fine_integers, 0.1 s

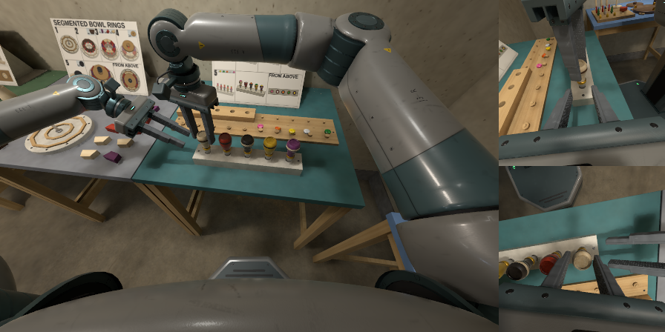R 516 145 103, 0 0 -100, 44 90 0, 50. L 525 214 88, -11 -84 -53, -99 13 0, 42. Base. Camera 129 3 470, 59 0 -80, 0 -100 0
51561,14473,10304,7045,30606,-56,5005,52522,21431,8831,14824,-16948,8198,4211,0,0,0

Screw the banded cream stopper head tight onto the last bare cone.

51570,14468,10301,-3984,31153,-61,5005,52214,18625,7219,14815,-16962,8205,4211,-13,-1,1
